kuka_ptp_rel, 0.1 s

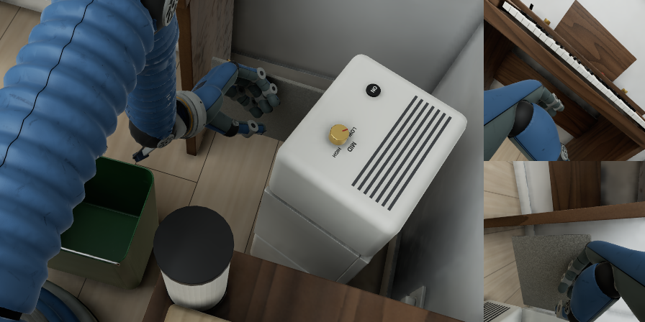R joints 96 0 4 91 35 58 -71, 725 -407 412, 19 -75 -64, 97 26 -1, 19, tips 26 52 197, 37 97 199, 7 98 199, -22 99 194. L joints 105 22 2 122 -44 80 61, 600 180 613, 36 -87 -33, -92 -39 5, 154, tips 26 17 196, 37 -167 198, 7 -168 200, -22 -169 194. Torso joints 20. Camera 131 -488 1441, 42 7 -90, 29 -96 6

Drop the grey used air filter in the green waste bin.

R: PTP_REL {A1 -0.71, A2 0.10, A3 -0.10, A4 -2.26, A5 0.97, A6 -0.83, A7 -1.03}
R: GRIP(19.3)
